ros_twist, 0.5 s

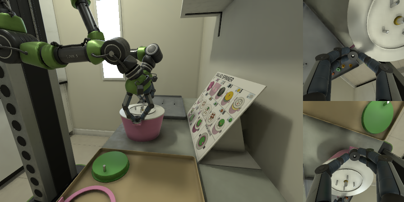R 560 -137 134, -5 -3 -100, -88 -48 6, 20, tips 0 -18 144, 12 18 146, -12 19 146. L 523 89 133, 3 4 -100, -60 -80 -5, 20, tips 0 20 144, 12 -17 146, -12 -18 146. Base. Camera 727 -580 336, -24 93 -29, 97 25 -1

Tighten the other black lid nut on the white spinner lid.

right_twist: {linear: {x: -0.004, y: 0.001, z: 0.000}, angular: {x: 0.00, y: 0.01, z: 1.84}}
right_gripper: {position: 0.024}
right_thumb: {thumb_x: 0.000, thumb_y: -0.002, thumb_z: 0.000}
right_index: {index_x: 0.000, index_y: 0.003, index_z: 0.000}
right_middle: {middle_x: 0.000, middle_y: 0.002, middle_z: 0.000}
left_twist: {linear: {x: 0.004, y: 0.000, z: 0.000}, angular: {x: 0.00, y: 0.00, z: 1.78}}
left_gripper: {position: 0.023}
left_thumb: {thumb_x: 0.000, thumb_y: -0.001, thumb_z: 0.000}
left_index: {index_x: 0.000, index_y: -0.002, index_z: 0.000}
left_middle: {middle_x: 0.000, middle_y: -0.003, middle_z: 0.000}
cmd_vel: {linear: {x: 0.000, y: 0.000}, angular: {z: 0.000}}
